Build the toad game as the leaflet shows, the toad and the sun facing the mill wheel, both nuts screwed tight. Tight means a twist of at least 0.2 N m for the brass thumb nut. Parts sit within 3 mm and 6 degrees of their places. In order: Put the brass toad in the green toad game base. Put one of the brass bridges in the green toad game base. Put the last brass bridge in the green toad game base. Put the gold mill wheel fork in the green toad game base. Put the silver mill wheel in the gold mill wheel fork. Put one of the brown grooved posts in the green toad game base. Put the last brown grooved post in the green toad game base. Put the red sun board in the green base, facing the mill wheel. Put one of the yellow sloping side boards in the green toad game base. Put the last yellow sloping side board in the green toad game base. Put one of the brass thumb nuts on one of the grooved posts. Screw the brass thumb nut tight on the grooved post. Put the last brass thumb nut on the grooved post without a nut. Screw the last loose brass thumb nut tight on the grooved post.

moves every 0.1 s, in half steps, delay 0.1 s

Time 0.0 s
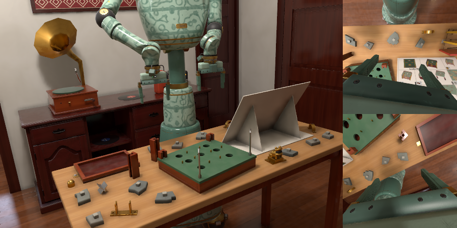C516 R475574571500600500403500474110e424480604 L543570599500600500597500525110e559502669

hold
Le518500496
Le546498487
L502498500e565494479
Le570488472
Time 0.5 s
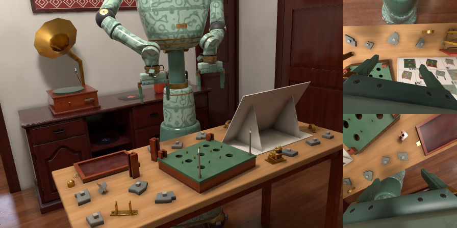C516 R475574571500600500403500474110e424480604 L543570599500600500597500525110e567502666

Le569482468
Le565476463
Le561472460
Le556468457
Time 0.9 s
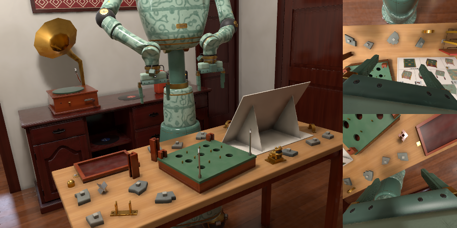C516 R475574571500600500403500474110e425480604 L543570599500600499597500525110e580497659

Le549464454
Le544460451
Le538458448
L498498500e531456448
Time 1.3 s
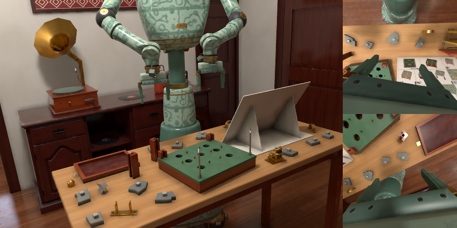C516 R475574571500600500403500474110e425480604 L543570599500600500597500525110e589490649

Le524456452
L500498500
hold
R500498502 L500500502
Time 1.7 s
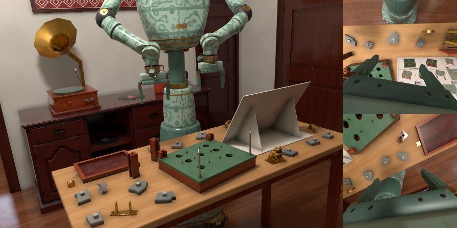C516 R475574571500600500403500474110e424480604 L543570599500600500597500525110e592484643

hold
hold
R500484500 L521494501
R500468500 L546490504
R500462500 L573484506e557478516
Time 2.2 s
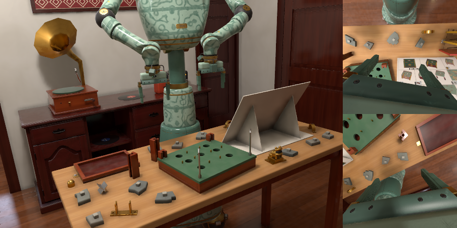C516 R475570571500600500403500474110e423478603 L547569599500600500597500525110e596483644

R500468502 L590480508e568470521
R500480502 L603476510
R500492500 L605476509
L604478507
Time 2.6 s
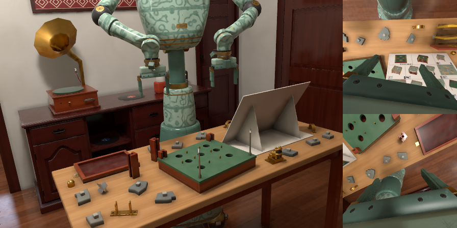C516 R475566571500600500403500474110e420477603 L565565601500600500597500525110e611477650

L604478507
L605476509
L605476509
L601478510
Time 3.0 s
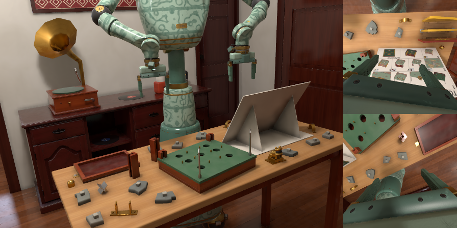C516 R475566571500600500403500474110e421477603 L589559602500600500597500525110e622470658

L596480509
L575484506
L550488505
L525492502
